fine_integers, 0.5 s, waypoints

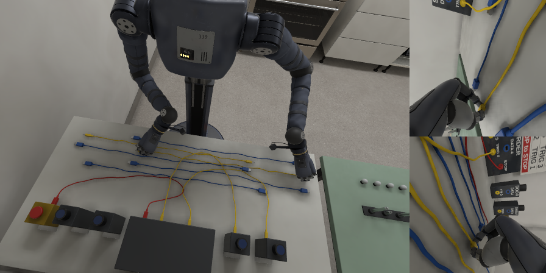R 353 -196 16, 2 -64 -76, 100 2 2, 0, tips 14 38 124, 18 58 126, 6 44 64, -10 41 57, -22 41 52. L 352 563 16, 0 65 -76, -100 -1 -1, 0, tips 15 -39 124, 18 -59 126, 6 -44 65, -10 -41 57, -21 -41 52. Base. Camera 698 86 850, -49 -1 -87, -14 99 7
35262,-19584,1567,17997,18150,-6397,0,1430,3809,12390,1790,5777,12649,648,4406,6428,-966,4104,5723,-2160,4070,5194,35173,56256,1564,-18234,17973,6623,0,1470,-3880,12427,1775,-5870,12645,623,-4390,6470,-979,-4088,5731,-2147,-4071,5178,0,0,0

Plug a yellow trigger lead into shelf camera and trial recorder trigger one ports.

35865,-19826,6203,17907,18296,-6553,0,1614,4977,11991,1913,4098,12042,652,4506,6212,-1061,4262,5577,-2140,4110,5116,35454,55229,6855,-18156,18165,6594,10,1806,-5138,11971,1826,-4214,12000,623,-4438,6266,-982,-4153,5657,-2154,-4193,5057,7,1,-1
